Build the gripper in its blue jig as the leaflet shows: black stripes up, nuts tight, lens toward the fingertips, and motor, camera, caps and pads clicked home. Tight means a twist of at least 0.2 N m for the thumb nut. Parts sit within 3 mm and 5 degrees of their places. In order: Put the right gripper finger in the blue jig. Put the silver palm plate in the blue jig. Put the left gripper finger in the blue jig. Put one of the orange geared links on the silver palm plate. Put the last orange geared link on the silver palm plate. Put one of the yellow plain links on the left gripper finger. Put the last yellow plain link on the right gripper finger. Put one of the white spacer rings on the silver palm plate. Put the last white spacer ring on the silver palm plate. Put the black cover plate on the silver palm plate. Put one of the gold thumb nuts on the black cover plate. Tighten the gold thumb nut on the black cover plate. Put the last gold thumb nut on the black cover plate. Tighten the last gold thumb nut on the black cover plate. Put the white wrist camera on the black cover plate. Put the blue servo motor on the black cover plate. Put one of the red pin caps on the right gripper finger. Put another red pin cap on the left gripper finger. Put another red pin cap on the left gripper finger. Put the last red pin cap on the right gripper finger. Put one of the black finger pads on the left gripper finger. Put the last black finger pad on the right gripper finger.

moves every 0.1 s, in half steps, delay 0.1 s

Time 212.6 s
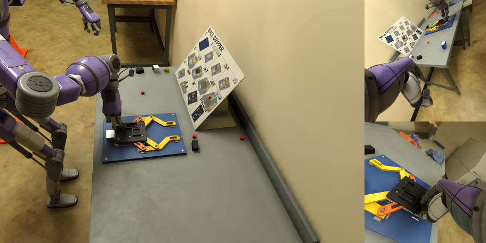C545 R454672413501600500516500401017t514529624i525560625m505562625r490543556e415611374 L396657557499600499416500554016t517475607i517431608m506456574r490460566e308587587

Rt504515496i498493498m500493498
Rt504513496m501494498
Rt501507499i499496499m500497499
Rt499500500i500499500m500500499
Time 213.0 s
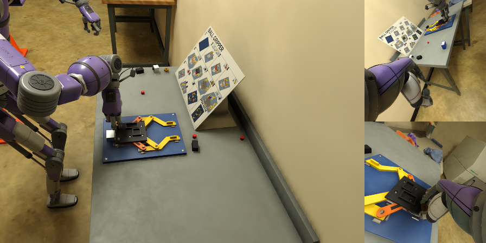C545 R453672413500600500514500401018t515529624i524561626m506562625r490543556e415610375 L396657557499600499416500554016t517475607i517431608m506456574r490460566e308588587

R502504501t499499500i500501500m499501500
R500504500t499499500i500501500m500502500
R500500500500498500500t500498500i500502500m500502500
R500496500500492500500t500498500i500503500m500503500
R500494500500476500500t500496500i500504500m500503500
